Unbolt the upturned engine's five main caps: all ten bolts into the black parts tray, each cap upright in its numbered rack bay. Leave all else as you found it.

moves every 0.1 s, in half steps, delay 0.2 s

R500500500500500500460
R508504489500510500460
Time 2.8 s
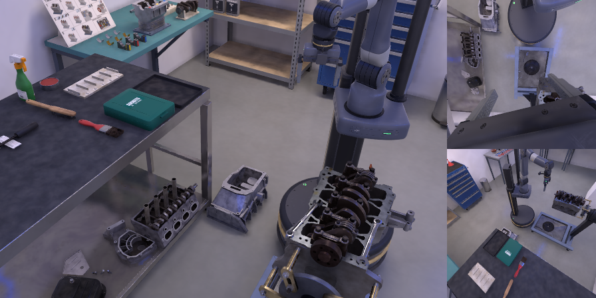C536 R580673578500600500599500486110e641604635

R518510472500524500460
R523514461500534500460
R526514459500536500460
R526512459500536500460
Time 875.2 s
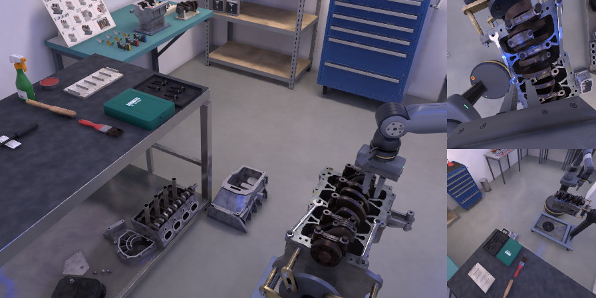C536 R599698464500600500417500556020e681618454

B500516500
hold
hold
hold
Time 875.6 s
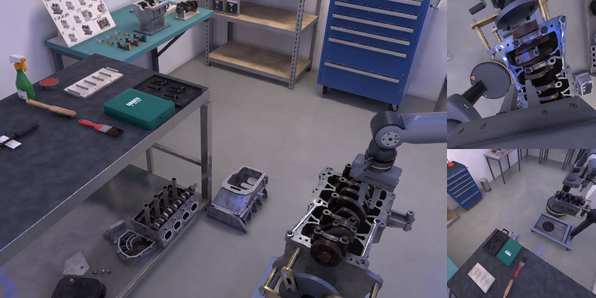C536 R596698458500600500417500556020e678618447

hold
hold
hold
hold
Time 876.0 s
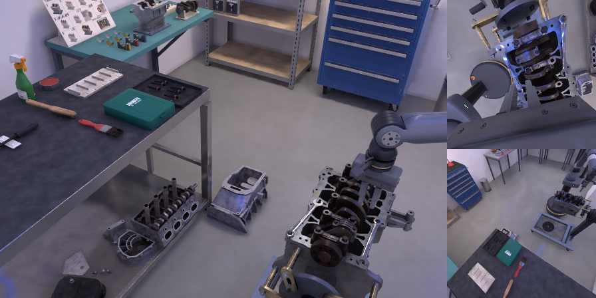C536 R596698458500600500417500556020e678618447

R494508503
R483518508
R475536509
R475546507
R483544504
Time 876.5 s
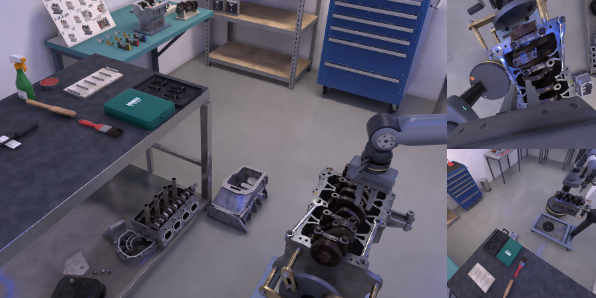C536 R593702459500600500417500556020e674621448

R494532503
R502516502
hold
hold
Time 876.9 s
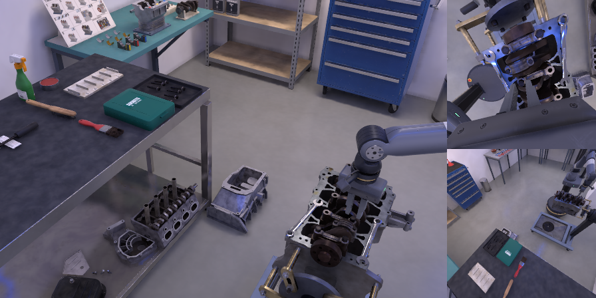C536 R590710459500600500417500556020e670624449

hold
hold
R504504503
R506510503
R506512503
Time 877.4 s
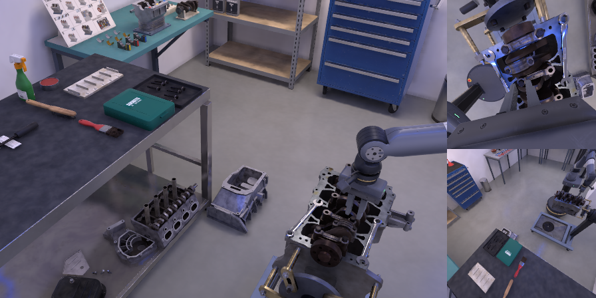C536 R590710460500600500417500556020e670624449

R504510503
R504508503
R502508500
R502510500
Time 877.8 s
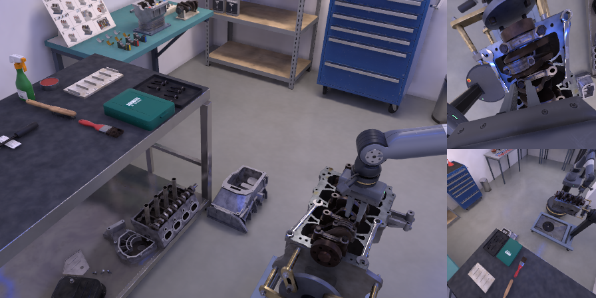C536 R591713460500600500417500556020e669624449

R504510501
R504506501
hold
hold
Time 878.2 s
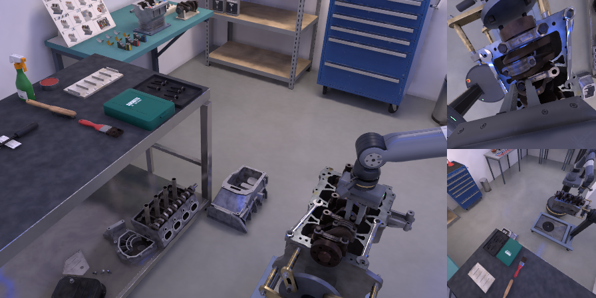C536 R591715460500600500417500556020e669625449

hold
R502498500500500500480
hold
hold
hold
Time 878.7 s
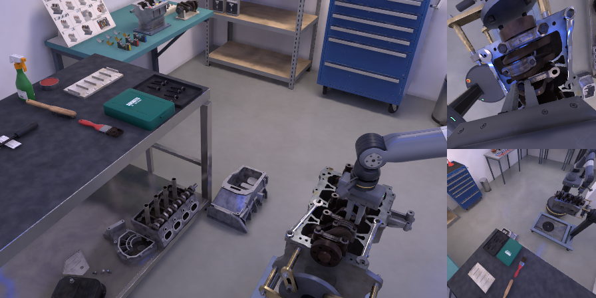C536 R591715460500600500417500556014e669625449

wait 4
R502498500500488500500
R502498500500478500500
R502498500500472500500
R502498500500470500500
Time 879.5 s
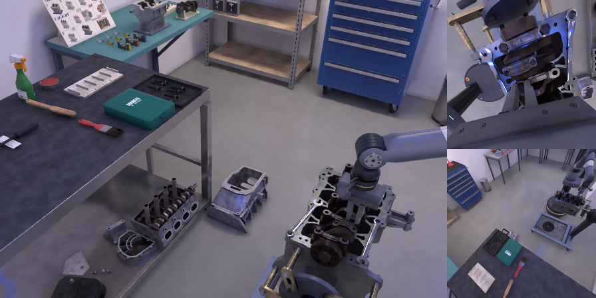C536 R591715460500600500412500548014e669625449

R502498500500470500500
R502498498500472500500
R502498498500484500500
hold
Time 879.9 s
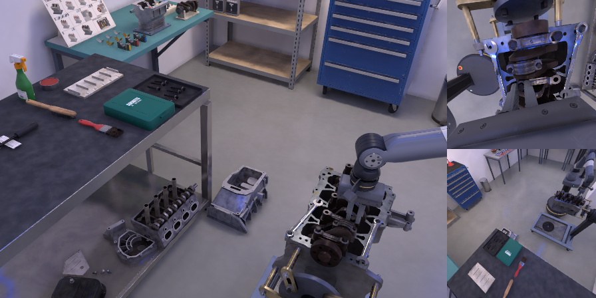C536 R591715460500600500405500531014e669625449

hold
R502498498500490500500
R502498498500482500500
R502498498498486500500
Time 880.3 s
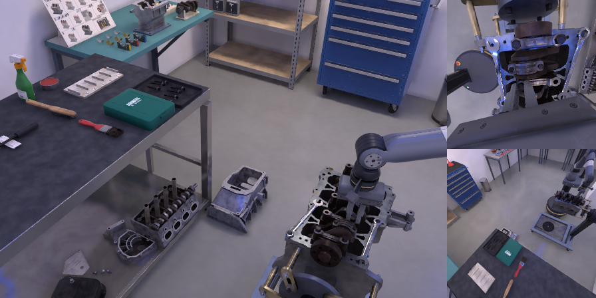C536 R591715460500600500403500524014e669625449

hold
hold
R502498500500500500514
R502498498500500500506
